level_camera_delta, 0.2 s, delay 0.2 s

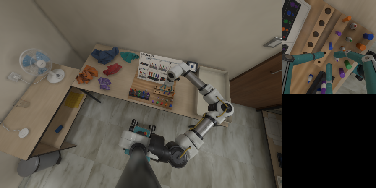R 229 851 375, -1 100 0, -26 0 -97, 26, tips 0 -20 200, 16 10 199, -16 10 199. Base. Camera 999, 0 93 36, 100 0 0

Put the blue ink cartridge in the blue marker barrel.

R517542498500500499499t500500500i500500500m500500500 B500500500
